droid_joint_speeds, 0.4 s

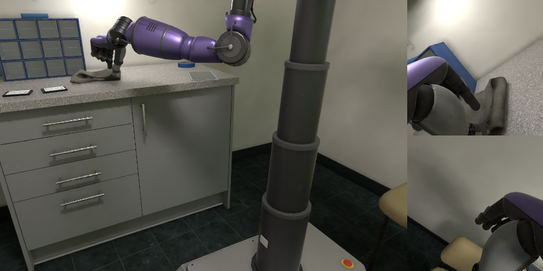R joints 69 5 -66 109 34 -114 77, 660 77 1328, 0 0 -100, 100 0 0, 168, tips 26 -18 216, 37 182 218, 7 183 219, -22 184 213, -49 181 180. L joints -8 -11 135 103 57 -50 -47, -392 889 975, -7 46 -88, 13 -87 -47, 17, tips 27 -51 218, 27 -113 219, 11 -76 129, -17 -71 115, -37 -69 104. Torso joints 760. Camera -663 -636 1231, 43 82 -39, 89 -46 0

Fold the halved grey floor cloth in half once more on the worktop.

[0.00, 0.00, 0.00, 0.00, 0.00, 0.00, 0.00, 0.00, 0.000, 0.000, 0.000, 0.000, 0.000, 0.000, 0.000, 0.000, 0.000, 0.000, 0.000, 0.000, 0.000, 0.000, 0.000, 0.10, 0.02, 0.16, 0.05, 0.03, -0.12, -0.12, 0.90, 0.000, 0.000, 0.000, 0.000, 0.000, 0.000, 0.000, 0.000, 0.000, 0.000, 0.000, 0.000, 0.000, 0.000, 0.000, -0.002]
